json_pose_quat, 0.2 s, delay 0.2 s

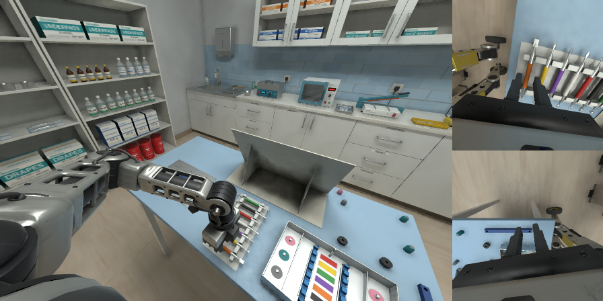R 300 -421 150, 0 0 -100, -100 -9 0, 22. L 319 154 43, 0 0 -100, 99 -14 0, 24. Base. Camera 119 40 533, 74 38 -55, 46 -89 0
{"right": {"position": [0.300, -0.421, 0.150], "rotation": [0.000, 0.739, -0.674, 0.001], "gripper": 0.022}, "left": {"position": [0.319, 0.154, 0.043], "rotation": [0.000, -0.754, -0.657, 0.001], "gripper": 0.024}, "base": [0.000, 0.000, 0.000]}

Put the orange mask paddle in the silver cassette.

{"left": {"position": [0.319, 0.154, 0.024]}}
